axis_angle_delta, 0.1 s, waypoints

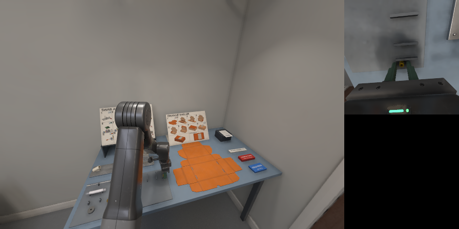R 368 -369 16, 0 0 -100, 91 -41 0, 27. Camera -97 -60 707, 71 -58 -40, -63 -78 0

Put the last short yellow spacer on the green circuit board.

position: 0.0 0.0 0.0; rotation: -0.71 -0.48 -0.52 0.2; gripper: 0.0
